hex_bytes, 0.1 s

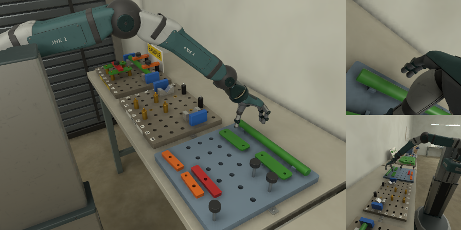R 248 590 838, 0 100 0, 97 0 25, 88, tips 15 -5 125, 24 98 126, 7 98 125. Base. Camera 1529, -3 54 84, 100 6 0

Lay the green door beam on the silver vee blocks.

81080A7FF8008008001588008008008008008008008008006E07FD844
